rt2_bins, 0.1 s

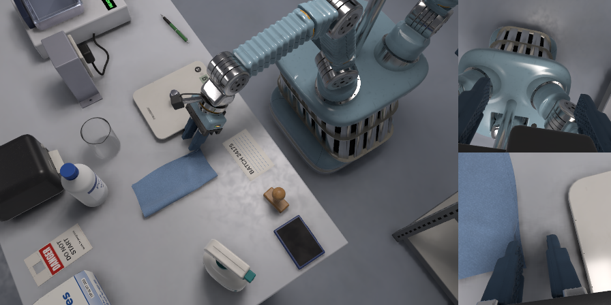R 110 -759 28, 4 -52 -85, -100 3 -7, 28. L 308 -52 154, 0 0 -100, 0 -100 0, 94. Camera 503 -891 895, -33 21 -92, 53 85 0

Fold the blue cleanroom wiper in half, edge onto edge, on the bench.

0 129 132 141 126 130 128 121 128 128 128 128 128 128 0
